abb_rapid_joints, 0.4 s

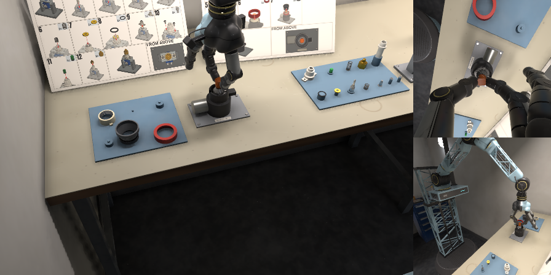R joints -10 53 2 87 -2 40 -5, 798 144 113, 0 0 -100, 95 30 0, 13, tips 0 -20 176, 30 95 176, 0 16 177, -30 102 174. Torso joints 655. Base. Camera 87 403 693, 66 -20 -73, -30 -95 0
MoveAbsJ [-9.8,52.5,1.9,87.4,-2.2,40.0,-4.8], vmax, fine, tool0;
g_MoveTo 13.3;
Set_thumb [0.0,-20.2,175.7];
Set_index [30.3,95.1,175.5];
Set_middle [0.0,16.3,177.4];
Set_ring [-30.3,101.7,174.1];
Set_torso [655.0];
Set_base [0.0,0.0,0.0];

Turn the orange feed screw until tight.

MoveAbsJ [-17.8,52.9,-9.8,87.5,12.1,40.6,34.4], vmax, fine, tool0;
g_MoveTo 0.5;
Set_thumb [0.0,-8.6,171.6];
Set_index [30.3,95.2,175.4];
Set_middle [0.0,1.8,171.9];
Set_ring [-30.3,107.2,170.3];
Set_base [0.2,0.0,0.0];
